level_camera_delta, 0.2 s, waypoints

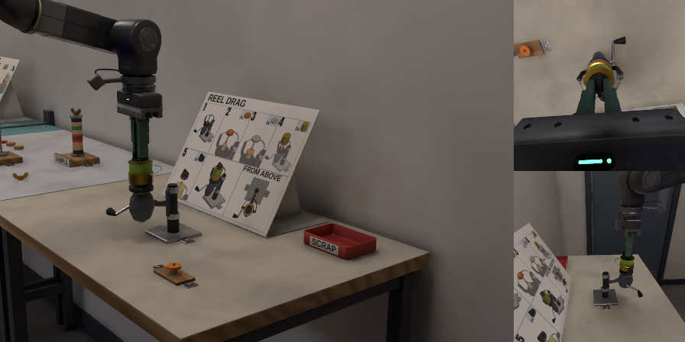R -233 274 1319, 0 100 0, -58 0 81, 12. Camera 469, 0 23 97, 100 -1 0

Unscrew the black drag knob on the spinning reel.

R499499500500501500530
